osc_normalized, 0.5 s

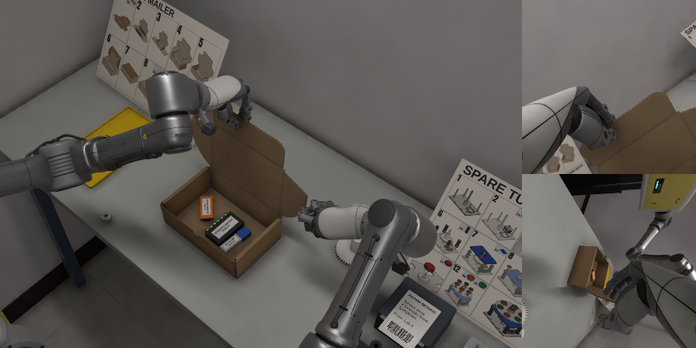R 719 -234 181, 54 62 -57, -75 66 0, 36, tips 14 25 134, 26 76 135, 7 77 135, -11 44 71. L 733 11 281, 27 -1 -96, -96 5 -27, 0, tips 17 -42 134, 27 -56 136, 8 -56 134, -11 -43 67. Base. Camera 61 -630 1202, 49 42 -76, 65 -76 0

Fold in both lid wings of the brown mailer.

[0.000, 0.000, 0.000, 0.000, 0.000, 0.000, 0.31, 0.000, 0.000, 0.000, 0.000, 0.000, 0.000, 0.000, 0.000, 0.000, 0.000, 0.000, 0.000, -0.037, -0.003, -0.003, -0.002, -0.158, 0.024, 1.00, 0.000, 0.000, 0.000, 0.000, 0.000, 0.000, 0.000, 0.000, 0.000, 0.000, -0.007, -0.023, 0.000, 0.000, 0.000]
